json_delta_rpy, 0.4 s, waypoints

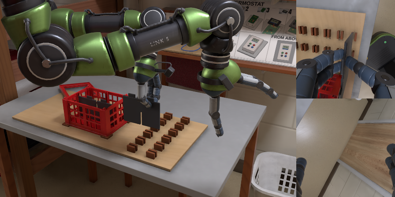R 592 -320 279, 59 -11 -80, 79 -15 60, 126, tips 0 -75 146, 12 74 147, -12 74 147. L 471 -40 205, 13 9 -99, -79 -59 -16, 0, tips 0 7 144, 12 -8 146, -12 -8 146. Base. Camera 122 -867 626, 35 84 -41, 92 -39 -1

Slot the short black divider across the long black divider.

{"right": {"position": {"x": 0.3, "y": -0.1, "z": -0.1}, "index": {"index_x": 0.0, "index_y": -0.1, "index_z": 0.0}, "middle": {"middle_x": 0.0, "middle_y": -0.1, "middle_z": 0.0}}, "left": {"position": {"x": -4.3, "y": 16.6, "z": 17.9}, "rotation": {"roll": 0.2, "pitch": 0.3, "yaw": 5.0}, "thumb": {"thumb_x": 0.0, "thumb_y": -23.4, "thumb_z": -14.6}, "index": {"index_x": 0.0, "index_y": 19.7, "index_z": -10.2}, "middle": {"middle_x": 0.0, "middle_y": 19.8, "middle_z": -10.2}}, "base": {"forward": 0.0, "left": 0.1, "turn_left": 0.0}}
